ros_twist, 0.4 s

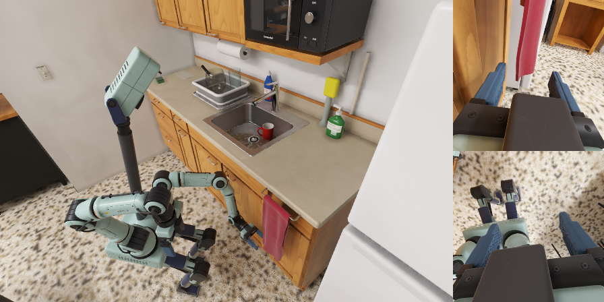R 191 -247 961, 0 0 -100, 0 -100 0, 94. L 482 56 439, 77 -64 -5, -64 -77 0, 70. Camera 510 -637 1706, -18 76 -63, 98 15 -10

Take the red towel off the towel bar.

right_twist: {linear: {x: 0.000, y: 0.000, z: 0.000}, angular: {x: 0.00, y: 0.00, z: 0.00}}
right_gripper: {position: 0.094}
left_twist: {linear: {x: 0.082, y: -0.065, z: -0.003}, angular: {x: 0.00, y: -0.01, z: -0.07}}
left_gripper: {position: 0.070}
